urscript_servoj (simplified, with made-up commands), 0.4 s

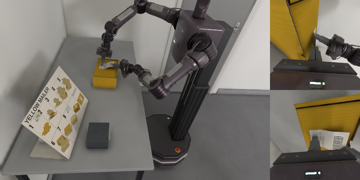R joints 100 30 -124 78 -49 11 56, 610 -172 113, 19 15 -97, -98 10 -18, 0. L joints 47 18 -104 91 42 -33 -36, 518 -141 127, 81 -55 -21, 22 -5 98, 0. Torso joints 775. Base. Camera 538 991 855, -14 -75 -64, -99 9 11
right: servoj([1.7371, 0.5302, -2.1603, 1.3602, -0.8524, 0.1924, 0.9827])
right: rq_move(255)
left: servoj([0.8264, 0.3071, -1.8080, 1.5861, 0.7331, -0.5699, -0.6366])
left: rq_move(255)
set_torso([0.775])
set_base([0.000, 0.000, 0.0000])

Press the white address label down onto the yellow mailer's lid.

right: servoj([1.7288, 0.5260, -2.1634, 1.3532, -0.8480, 0.1925, 0.9805])
right: rq_move(254)
left: servoj([0.8247, 0.3045, -1.8128, 1.5836, 0.7457, -0.5655, -0.6445])
left: rq_move(227)
set_base([0.000, 0.000, 0.0004])
